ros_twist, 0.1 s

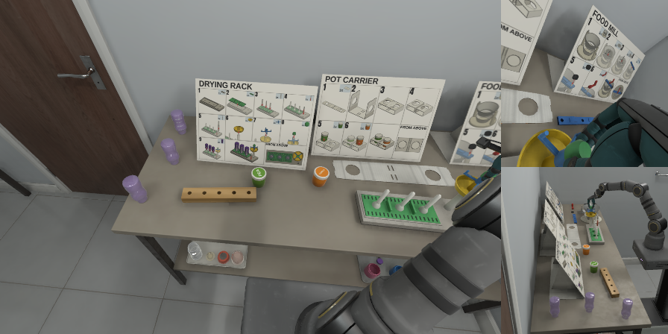R 450 -435 197, 0 0 -100, 67 -74 0, 18, tips 13 22 104, 14 53 105, 3 53 105. Base. Head 5 50. Camera 16 165 679, 64 6 -77, 9 -100 0

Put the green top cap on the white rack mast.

twist: {linear: {x: -0.001, y: 0.000, z: -0.019}, angular: {x: 0.00, y: 0.00, z: 0.00}}
gripper: {position: 0.003}
thumb: {thumb_x: 0.000, thumb_y: 0.000, thumb_z: 0.000}
index: {index_x: 0.000, index_y: 0.000, index_z: 0.000}
middle: {middle_x: 0.000, middle_y: 0.000, middle_z: 0.000}
cmd_vel: {linear: {x: 0.000, y: 0.000}, angular: {z: 0.00}}
head: {pan: 0.00, tilt: 0.00}
